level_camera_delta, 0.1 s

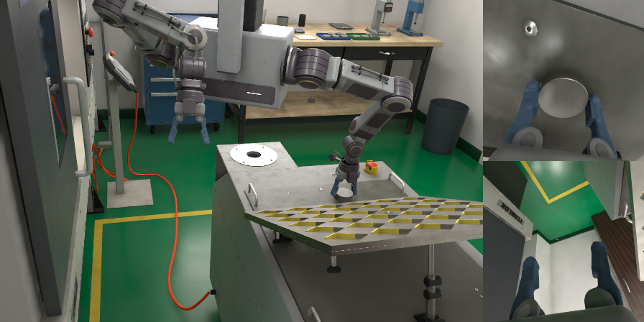R -100 495 1012, 2 88 -47, 100 2 6, 72. L 415 830 1354, 0 100 0, 97 0 24, 63. Base. Camera 1738, 3 47 88, 100 -6 0

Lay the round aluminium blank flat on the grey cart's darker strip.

R500500500500500500500 L501499500500500501491
